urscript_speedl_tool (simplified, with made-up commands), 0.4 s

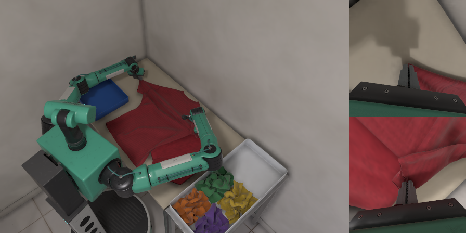R 157 1470 1015, 15 99 6, 17 -8 98, 2. L -256 1497 1520, 19 94 28, 97 -13 -20, 2. Base. Camera 1543, 0 79 61, 100 0 0

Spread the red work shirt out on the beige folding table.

right: speedl(in_tool([-0.004, 0.000, 0.001, 0.01, 0.00, -0.01]), a=5)
right: rq_move(251)
left: speedl(in_tool([0.003, 0.001, 0.002, -0.01, 0.00, 0.02]), a=5)
left: rq_move(250)
set_base([0.000, 0.000, 0.000])
